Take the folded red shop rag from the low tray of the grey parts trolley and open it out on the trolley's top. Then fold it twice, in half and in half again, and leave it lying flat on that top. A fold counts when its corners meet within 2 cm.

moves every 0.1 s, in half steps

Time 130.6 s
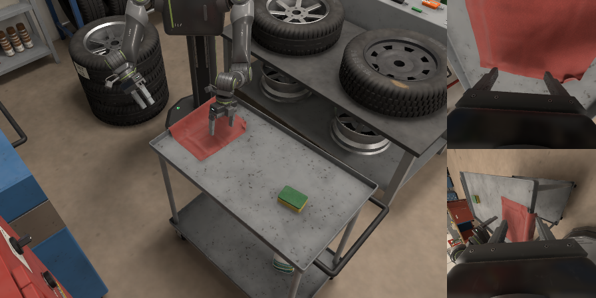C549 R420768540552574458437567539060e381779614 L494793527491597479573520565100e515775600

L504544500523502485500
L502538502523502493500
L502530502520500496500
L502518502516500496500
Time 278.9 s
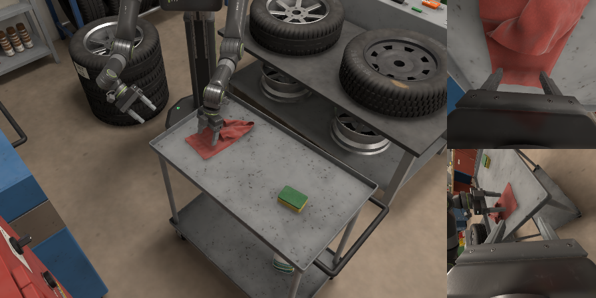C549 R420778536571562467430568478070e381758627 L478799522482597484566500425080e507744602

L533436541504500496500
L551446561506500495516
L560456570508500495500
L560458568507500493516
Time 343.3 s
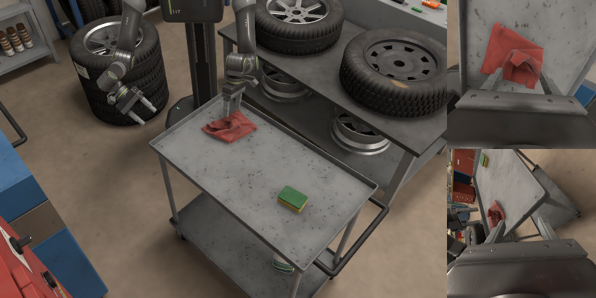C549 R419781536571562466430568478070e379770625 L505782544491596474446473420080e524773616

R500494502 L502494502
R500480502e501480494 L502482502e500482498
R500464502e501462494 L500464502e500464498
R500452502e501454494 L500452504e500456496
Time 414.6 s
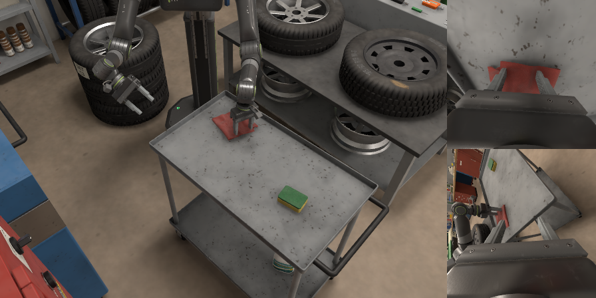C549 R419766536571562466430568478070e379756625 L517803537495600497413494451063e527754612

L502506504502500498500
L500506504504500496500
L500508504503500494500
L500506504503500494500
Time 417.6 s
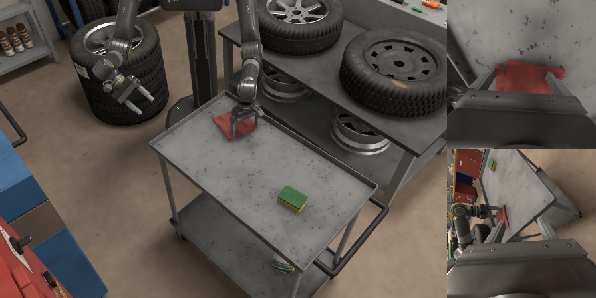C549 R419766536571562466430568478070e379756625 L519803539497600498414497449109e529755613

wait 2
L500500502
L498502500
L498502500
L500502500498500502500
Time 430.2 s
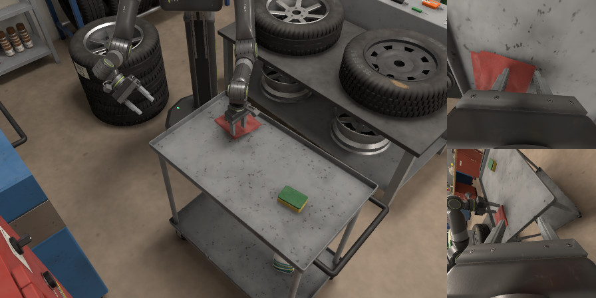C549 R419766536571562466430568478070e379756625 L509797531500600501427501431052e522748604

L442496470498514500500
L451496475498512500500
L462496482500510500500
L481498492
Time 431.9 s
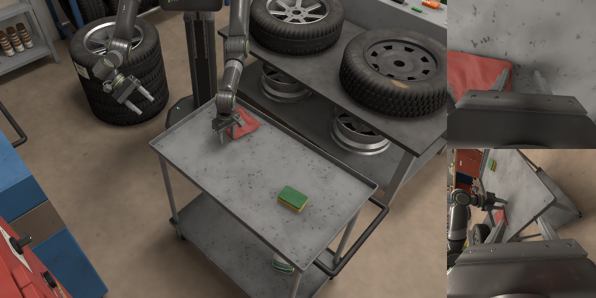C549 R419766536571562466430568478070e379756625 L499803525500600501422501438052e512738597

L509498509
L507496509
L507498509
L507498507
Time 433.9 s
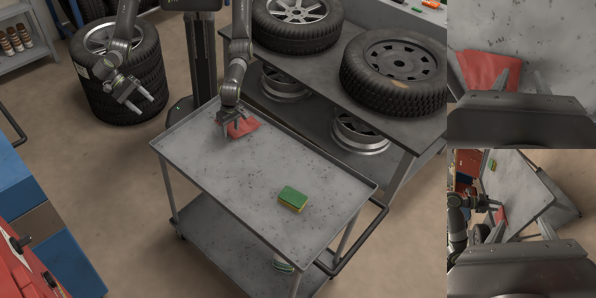C549 R419766536571562466430568478070e379756625 L504796529500600500422499438048e517745602

L561500542496500504500
L561500542496500504491
L561500542498500504500
L559500542498500504492
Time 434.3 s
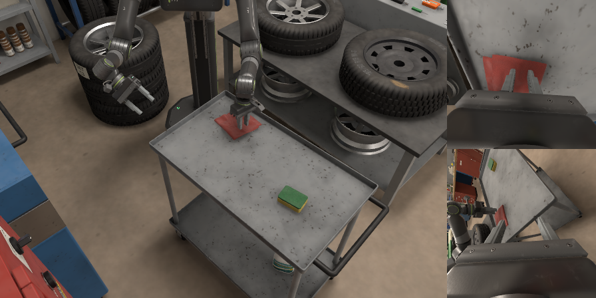C549 R419766536571562466430568478070e379756625 L518796538496600497422495438026e529754612

L559500542498498502500
L559500540498498502495
L548504533498500504500
L535508524498500502500
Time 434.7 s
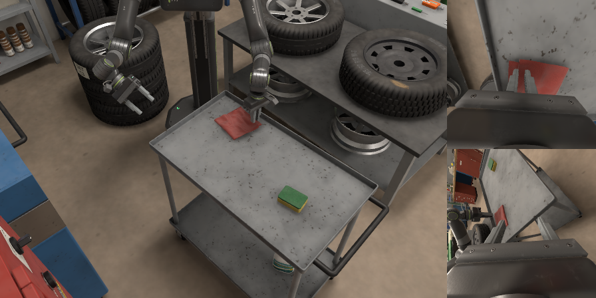C549 R420766536571562466430568478070e379756625 L530797546494600495422492437013e541758620

L518512514
L505512506
hold
hold
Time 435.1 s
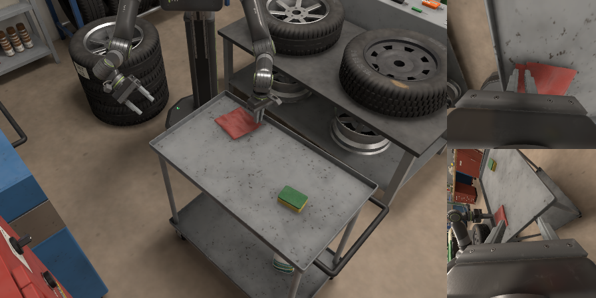C549 R419766536571562466430568478070e379756625 L533799547494600495422492437013e543759622

L500498502
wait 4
L498500500
hold
hold
hold
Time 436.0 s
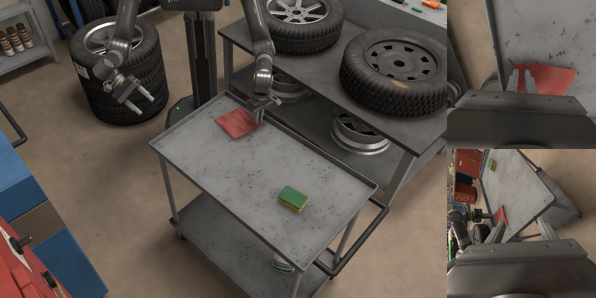C549 R420766536571562466430568478070e379756625 L533800547494600495422492437013e542759622

L500506502
L500512502
L500514504
L500512502
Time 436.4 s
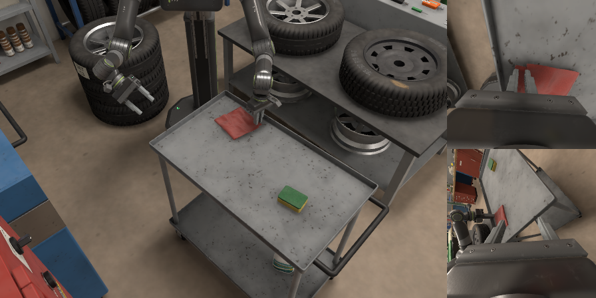C549 R420766536571562466430568478070e379756625 L533802547494600495423492437013e542759622

hold
hold
hold
L500500502
L500502502
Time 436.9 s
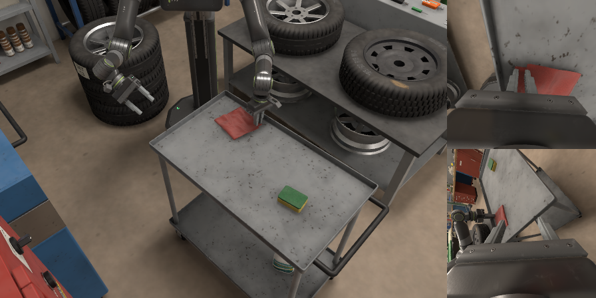C549 R420766536571562466430568478070e379756625 L533803547494600495422492437013e542759622

L500504502
hold
L498502502
L498504502
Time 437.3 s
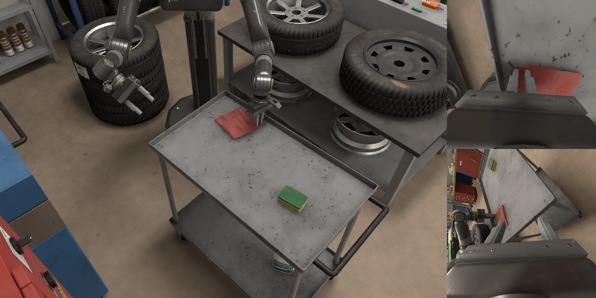C549 R420766536571562466430568478070e379756625 L533804547494600495422492437013e541759623

L500502502500500500497
L500502502500500500497
L500502502500500500497
L500504502500500500497
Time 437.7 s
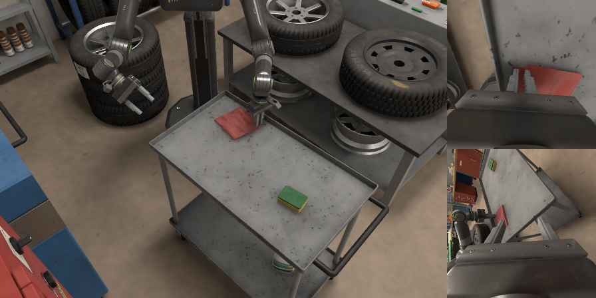C549 R419766536571562466430568478070e379755625 L533804547494600495422492437009e541759622

hold
L500502504
L500502504500500502497
L502502504498500502500
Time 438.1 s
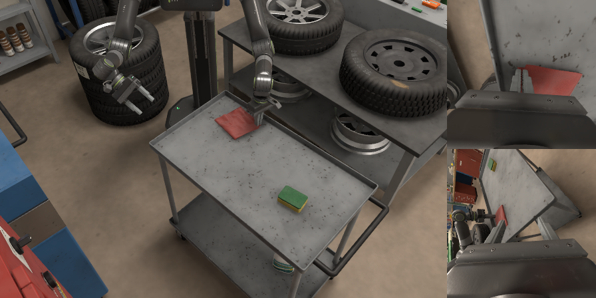C549 R419766536571562466430568478070e379755625 L533804547494600495422492437003e542759623

L503502506496500502495
L505504506496498504500
L505504508497498506500
L505504508495500509500
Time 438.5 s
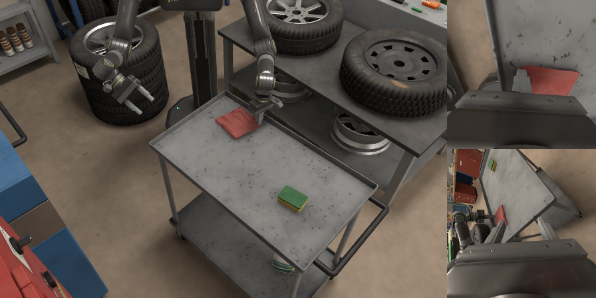C549 R419766536571562466430568478070e379755625 L534804548490599491423486437000e544760625

L503504506495500507500
hold
hold
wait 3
L502498504
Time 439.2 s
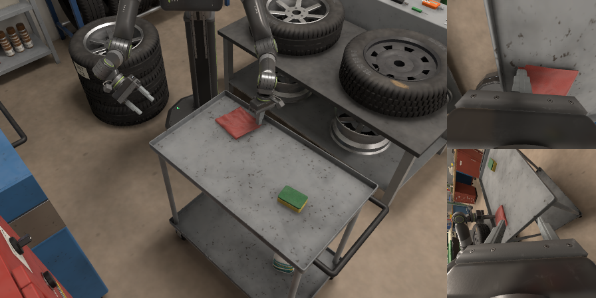C549 R419766536571562466430568478070e379755625 L534804548487599489424484438000e545760626

L502488504
L500478504
L498470502500500500513
L488466497502500498500
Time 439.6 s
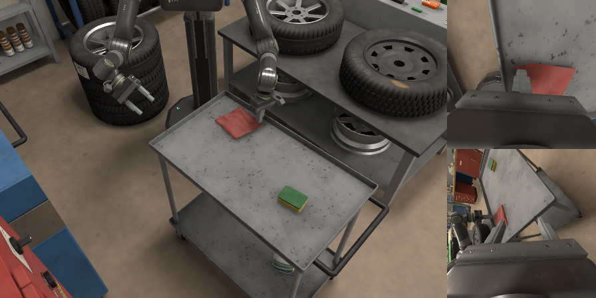C549 R420766536571562466430568478070e379756625 L534800548487599490424484438000e547760626

L477466490504500496535
L464468484503500494500
L456470481505500493540
L453470479507502493536
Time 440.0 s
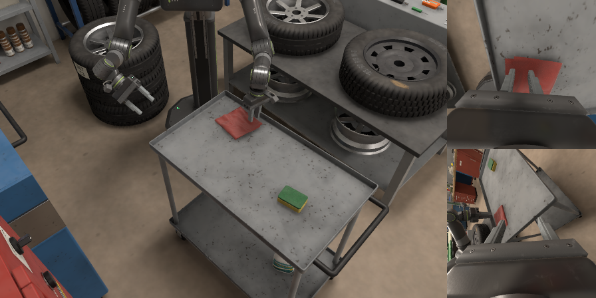C549 R420766536571562466430568478070e379756625 L528794545491599492423488437028e539758619

L455472479507502493535
L462476482505500493500
L471482489503500494500
L483490496
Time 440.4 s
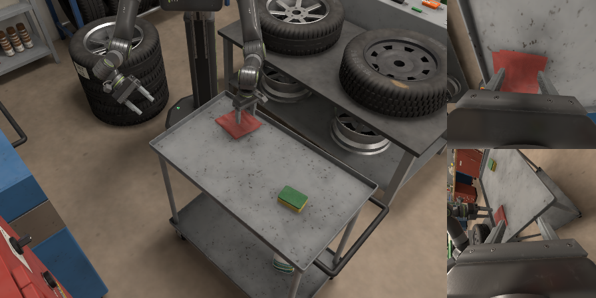C549 R419766536571562466430568478070e379756625 L518788540497600497422496437070e530754612

L496496500
hold
hold
L511504507500498500460
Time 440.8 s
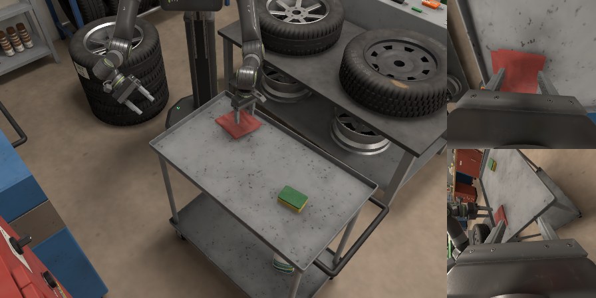C549 R420766536571562466430568478070e379756625 L518788540497600498422496437070e530754611

L521510512500498502460
L530516517498500502460
L536518520498500502500
L538520520498498502460
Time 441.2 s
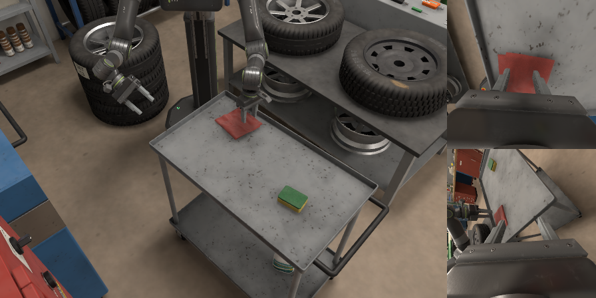C549 R419766536571562466430568478070e379756625 L524791543496600497423495437041e535756615

L538520520496498502470
L538520520
L536520520498498502500
L524522515
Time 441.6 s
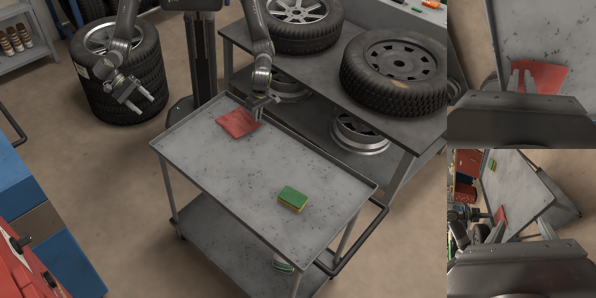C549 R419766536571562466430568478070e379756625 L532796547494600495424492436011e542758621

L513520507
L502518504
L498516502
L498514502
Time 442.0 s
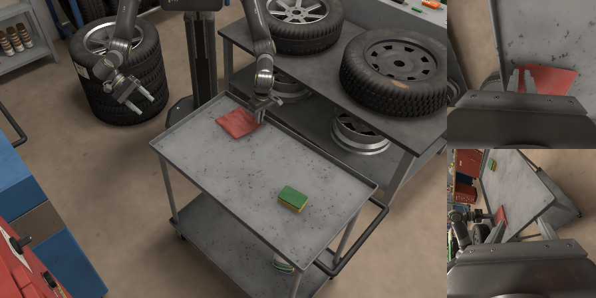C549 R420766536571562466430568478070e379756625 L534800548494600495424492436011e543759623

L500510502
hold
hold
hold
L500500504
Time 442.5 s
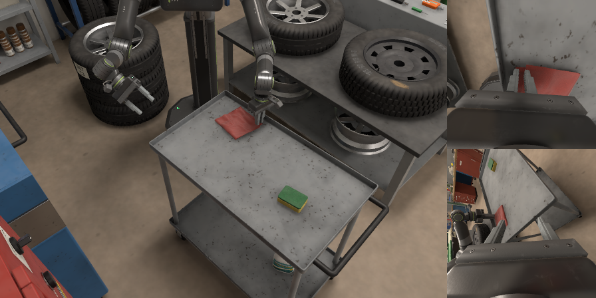C549 R420766536571562466430568478070e379756625 L534803548494600495424492436011e543759623

L501502506498500502500
L501504506
L500504504
L500504502
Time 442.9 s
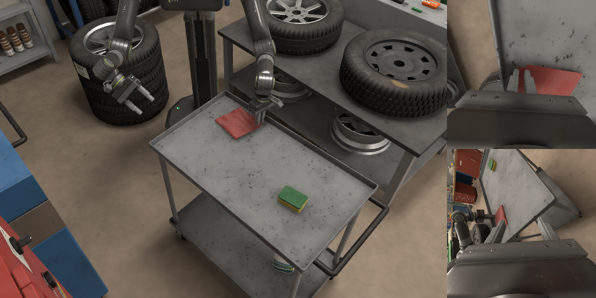C549 R420766536571562466430568478070e379756625 L534804548493600494424491436011e543760624

L500504502
L498504502
L500506502
L500506502500500500497
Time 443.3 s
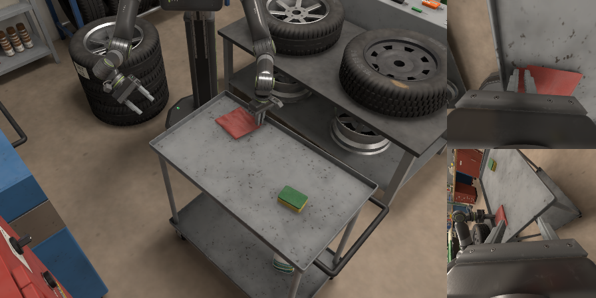C549 R419766537571562466430568478070e379755625 L534804548493600494424491436011e543760624

L500504502
hold
hold
hold
hold
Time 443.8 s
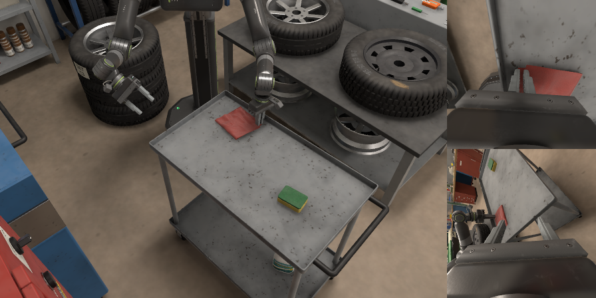C549 R419766536571562466430568478070e379755625 L534804548493600494424491436007e543760624

L500504504500500500497
L503504506498500502500
L503504506496500504500
L503504508496500504500
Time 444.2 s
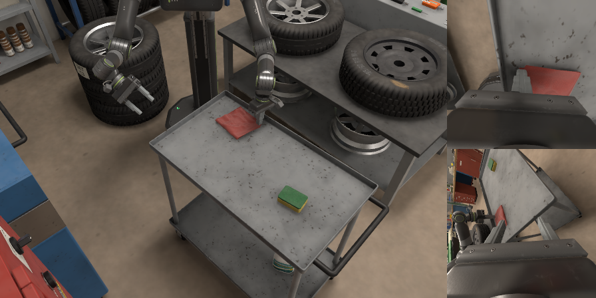C549 R419766536571562466430568478070e379755625 L534804548491599493424489436000e544760625

L505506508497500506500
L505504508495500509500
L505506508495500507500
hold
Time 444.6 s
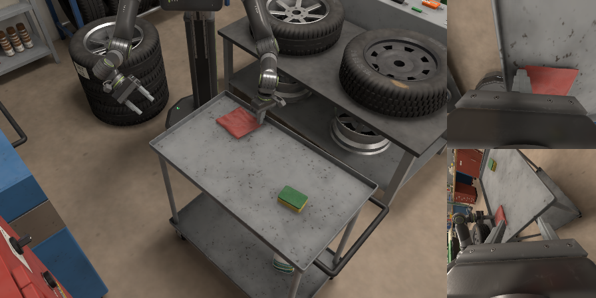C549 R419766536571562466430568478070e379755625 L535804549486598488424482437000e547761628

L502506504
hold
hold
hold
hold
hold
L502504504
hold
L502506504
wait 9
L502498504
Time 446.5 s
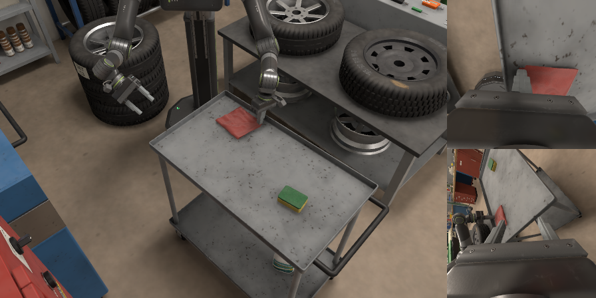C549 R419766536571562466430568478070e379755625 L535804549486598488425482437000e547761628

L502490504
L500480502
L498470502
L488466501500500498500
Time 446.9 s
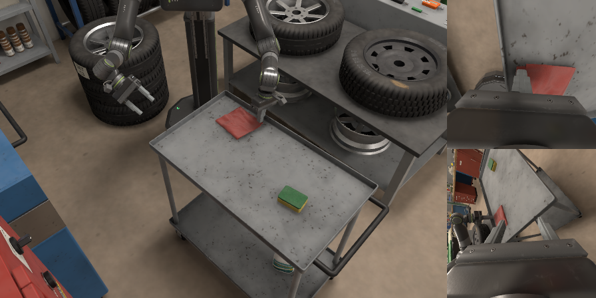C549 R420766536571562466430568478070e379756625 L535800549486598489425482437000e548760628

L474468499502500496526
L456472499506500495500
L441476498507500493540
L437478497505502491540
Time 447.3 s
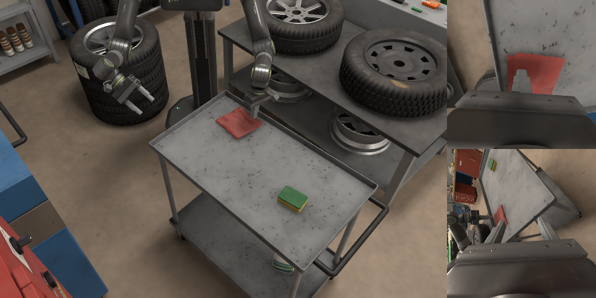C549 R420766536571562466430568478070e379756625 L526794549490599492424487436004e541760623

L437478499505502493540
L439478499505500493540
L441480498505500493537
L450482500505502493500
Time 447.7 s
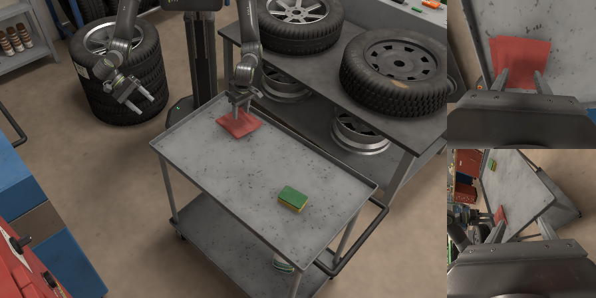C549 R419766536571562466430568478070e379756625 L514790548495600495423493436054e527760618

L462486500506502495500
L480492500502500498500
hold
hold
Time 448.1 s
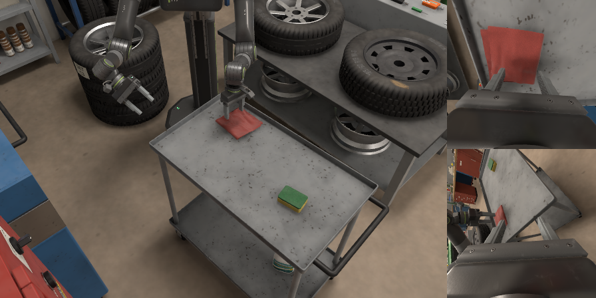C549 R419766536571562466430568478070e379756625 L507788547498600498423497437069e522759616

hold
hold
hold
L507486487500500502503
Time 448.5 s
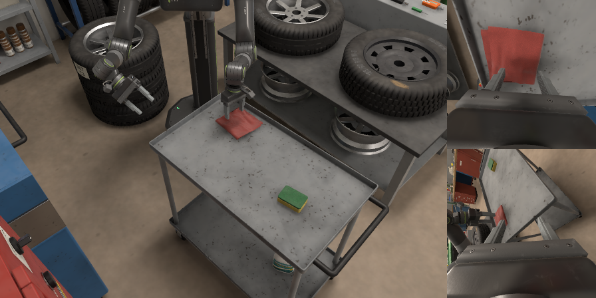C549 R419766536571562466430568478070e379756625 L507788547497600498423497437069e522759616

L515470470498500502508
L520460460496500504500
L523454453494500505513
L523448449494502505500
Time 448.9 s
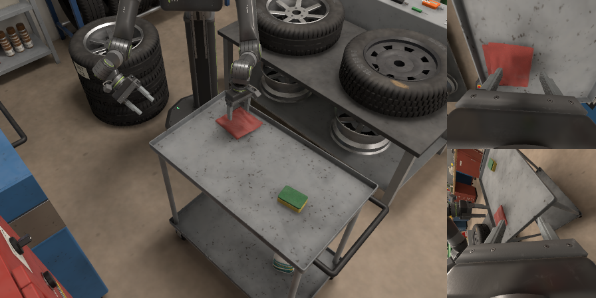C549 R419766536571562466430568478070e379756625 L512779537495600495423493437082e526752609

L524448447494502505507
L524448447494500505500
L523452451496500504500
L517458458496502504500
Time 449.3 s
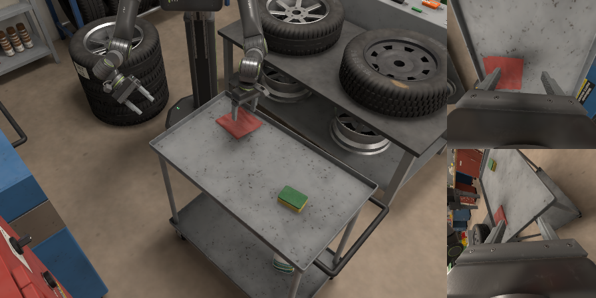C549 R419766536571562466430568478070e379756625 L517768525491599493422488438088e531740599

L515466468496500504500
L508480485
L504492498498500500503
L500498502
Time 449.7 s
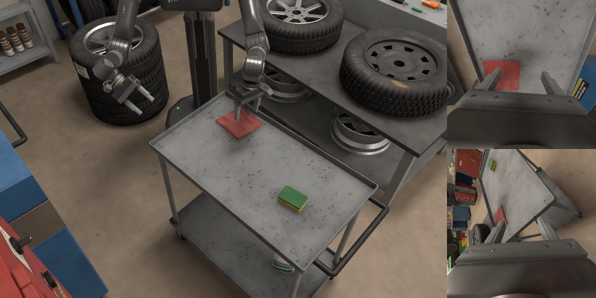C549 R420766536571562466430568478070e379756625 L519765521489599491423486438088e532735595

hold
hold
hold
hold
hold
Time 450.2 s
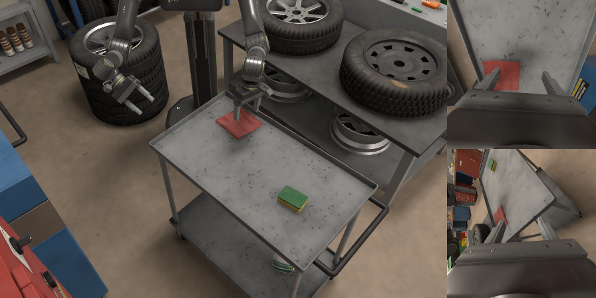C549 R419766536571562466430568478070e379756625 L519765521489599491423486438091e532735596

L508514517500500500460
L520534534502498498460
L529548547502498498460
L534556555502498498500
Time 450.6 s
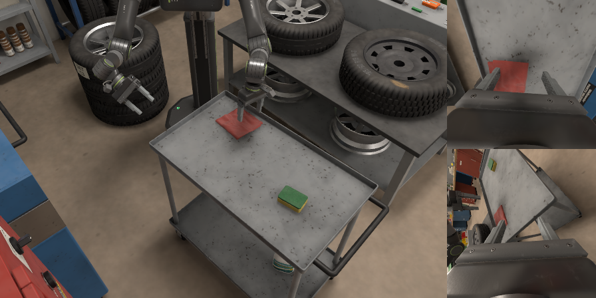C549 R419766536571562466430568478070e379756625 L523774529491599492423488437091e536741601

L537562558504496498500
L537562558504496496500
L537562558
L534562557502498498500
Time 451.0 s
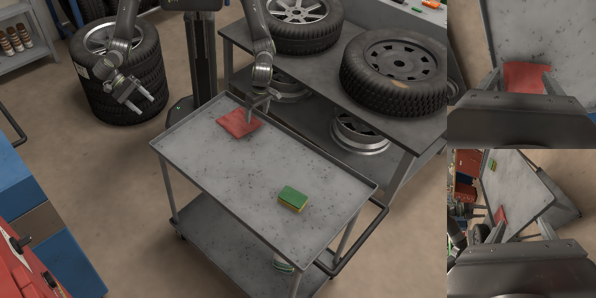C549 R419766536571562466430568478070e379756625 L532788542493600494424491435088e542752614

L527552545504496498500
L519542528502498498460
L510532515500500500460
L505524509500500500463
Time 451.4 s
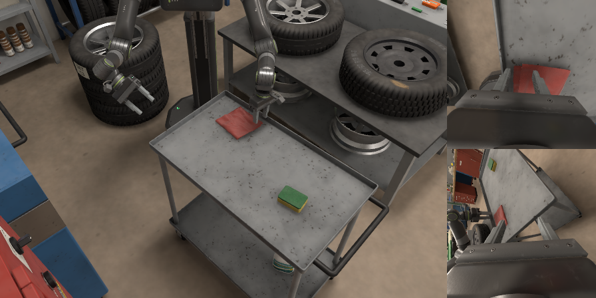C549 R420766536571562466430568478070e379756625 L535796547494600495425492434047e544757621

L505520506
L503518506
L503516506
L502512504
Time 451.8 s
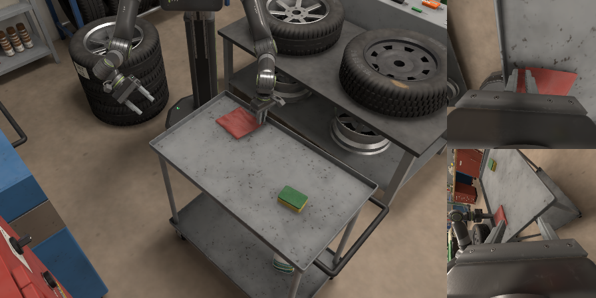C549 R420766536571562466430568478070e379756625 L536801548494600495425492434015e544758623

L500506502
hold
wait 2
L498500502
L496506502
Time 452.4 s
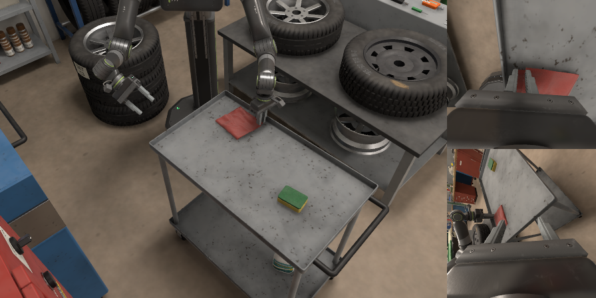C549 R420766536571562466430568478070e379756625 L536802548494600495425492434015e544759623

L496508502
L498506502
L500504502
L500504502
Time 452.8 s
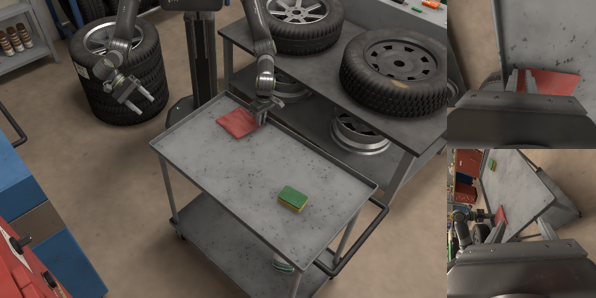C549 R420766536571562466430568478070e379756625 L536804548494600495425492434015e544759623

L498504502
hold
L500504502500500500496
hold
hold
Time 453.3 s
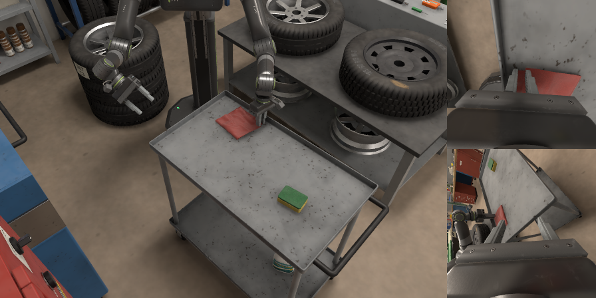C549 R419766536571562466430568478070e379755625 L536804548494600495425492434015e543759623

hold
hold
L500502504
L500502504500500502497
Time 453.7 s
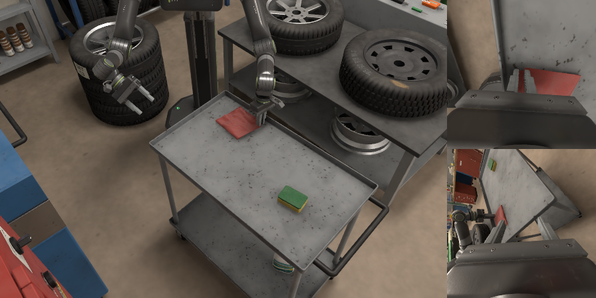C549 R419766536571562466430568478070e379755625 L536804548494600495425492434011e543759623

L500504504498500502500
L503504506498500502497
L505504508498498502500
L505502506496498504500
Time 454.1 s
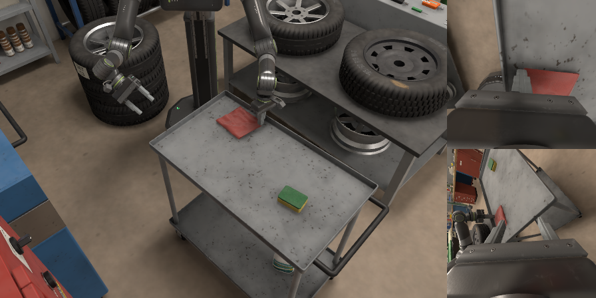C549 R419766536571562466430568478070e379755625 L536804548492599493425489434000e545759624

L505504506496500504500
L505504506494500505500
L505504508495500507500
L503504508497500506500
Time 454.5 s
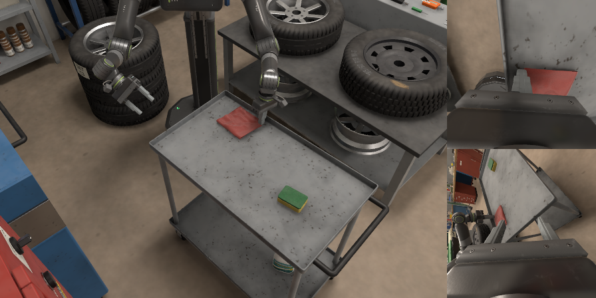C549 R419766536571562466430568478070e379755625 L537804549487599489426483435000e547760627

L502504504498500502500
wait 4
L502502504
hold
L500504504
